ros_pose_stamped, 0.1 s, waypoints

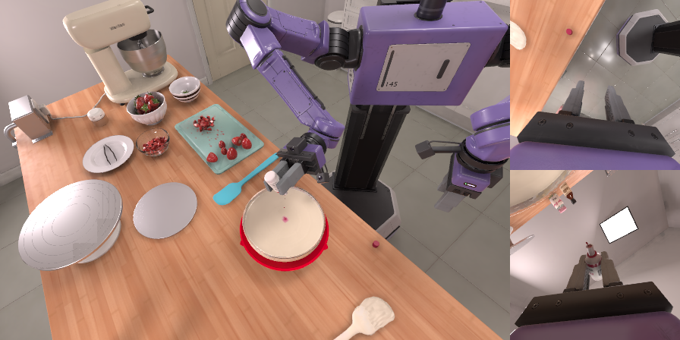R 563 -367 1135, 86 -50 6, 44 81 39, 25. L 517 -4 1066, 0 0 -100, -94 34 0, 40. Camera 883 -318 1593, -61 -17 -78, -15 98 -10
right_pose: {position: {x: 0.5628, y: -0.3670, z: 1.1352}, orientation: {x: 0.305, y: 0.614, z: -0.045, w: 0.727}}
right_gripper: {position: 0.0246}
left_pose: {position: {x: 0.5168, y: -0.0045, z: 1.0658}, orientation: {x: 0.575, y: -0.818, z: -0.002, w: 0.000}}
left_gripper: {position: 0.0402}

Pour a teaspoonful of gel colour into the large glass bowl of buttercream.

right_pose: {position: {x: 0.5627, y: -0.3660, z: 1.1346}, orientation: {x: 0.296, y: 0.614, z: -0.053, w: 0.730}}
right_gripper: {position: 0.0180}
left_pose: {position: {x: 0.5172, y: -0.0034, z: 1.0662}, orientation: {x: 0.580, y: -0.815, z: 0.001, w: -0.001}}
